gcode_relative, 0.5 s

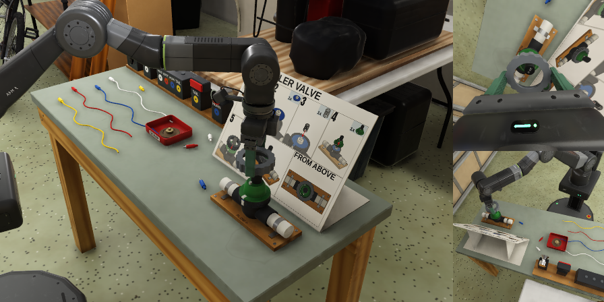R 688 -378 171, -1 0 -100, 67 74 0, 89. Camera 245 -1141 770, 36 75 -55, 90 -44 0

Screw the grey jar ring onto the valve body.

G91 G1 X0.1 Y-0.3 Z-53.4 A0.0 B-0.1 C0.5 S79.4
